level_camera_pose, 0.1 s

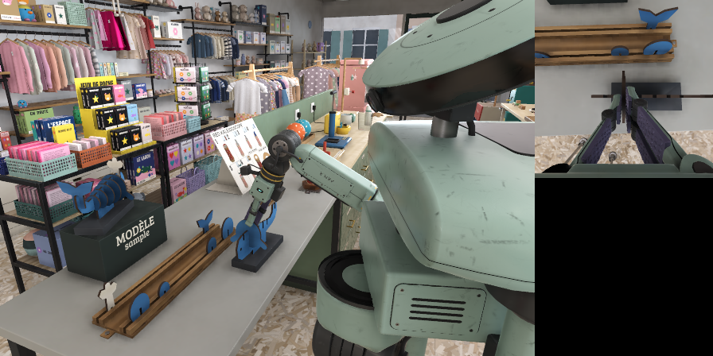R -47 440 914, -36 92 17, 43 0 90, 5. Base. Camera 586, 0 33 94, 100 1 0
R488610479464592517543500590005 B500500500

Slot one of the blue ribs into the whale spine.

R488613479464592517543500590000
